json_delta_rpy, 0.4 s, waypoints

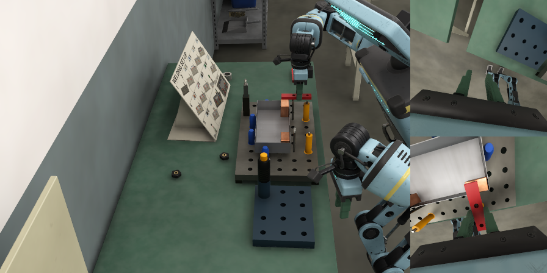R 352 -286 153, 0 0 -100, -17 -99 0, 23. L 391 399 236, 1 0 -100, 0 -100 0, 31. Base. Camera 726 1316 1165, -1 -81 -59, -100 6 -7

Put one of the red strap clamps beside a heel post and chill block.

{"right": {"position": {"x": 0.0, "y": -0.1, "z": -9.2}, "rotation": {"roll": 0.0, "pitch": -0.1, "yaw": 0.0}, "grip": 0.12}, "left": {"position": {"x": -0.1, "y": 0.1, "z": 0.0}}}
